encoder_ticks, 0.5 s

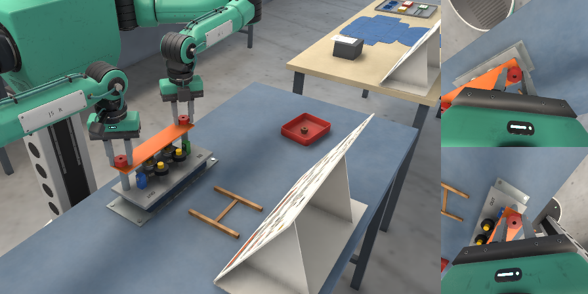R joints 88 44 -87 125 89 -93 -49, 456 -150 143, 0 0 -100, -76 -65 0, 32. L joints 93 34 -92 121 91 -87 49, 455 85 142, 0 -1 -100, 62 78 -1, 31. Torso joints 638. Base. Camera 1102 -624 713, -48 66 -57, 81 59 -1
3046,2544,1064,3467,3063,994,1485,32,3104,2433,996,3429,3085,1054,2604,31,638,0,0,2048

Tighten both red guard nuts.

3050,2546,1067,3468,3067,992,2214,20,3115,2431,994,3430,3090,1048,1876,20,633,0,0,2048
